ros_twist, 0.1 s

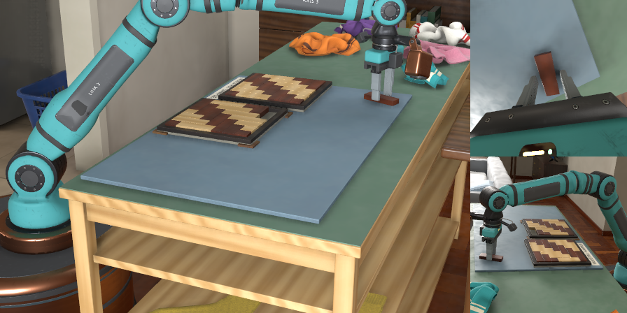R 982 142 31, 0 0 -100, 56 83 0, 45. Camera 938 -1744 612, -17 91 -38, 98 18 -1

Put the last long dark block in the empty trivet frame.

twist: {linear: {x: -0.005, y: 0.003, z: 0.004}, angular: {x: 0.00, y: 0.00, z: 0.00}}
gripper: {position: 0.005}
